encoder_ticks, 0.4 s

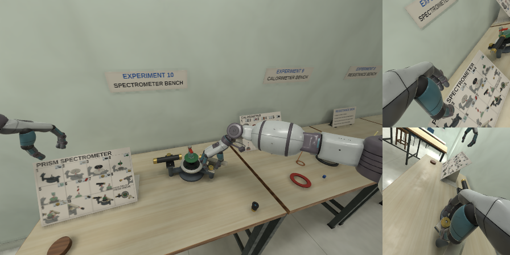R joints 93 56 -95 96 113 -53 -52, 658 -211 1003, -1 0 -100, 16 99 0, 35, tips 21 30 153, 34 85 155, 9 85 155. L joints 51 68 -16 99 78 -80 -3, 663 517 1207, 0 0 -100, -94 34 0, 52, tips 21 -22 153, 33 -94 154, 9 -95 154. Torso joints 549. Base. Head -9 29. Camera 145 -14 1555, 87 -13 -48, -15 -99 0
3103,2683,973,3145,3333,1444,1458,35,21,30,153,34,85,155,9,85,155,2630,2822,1861,3172,2931,1140,2009,52,21,-22,153,33,-94,154,9,-95,154,549,0,0,2048,1950,2376

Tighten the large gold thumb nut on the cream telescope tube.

3088,2651,999,3093,3390,1345,1291,35,21,30,153,33,86,154,9,86,155,2629,2822,1861,3172,2931,1140,2009,52,21,-21,153,33,-94,154,9,-95,154,549,0,0,2048,1949,2376
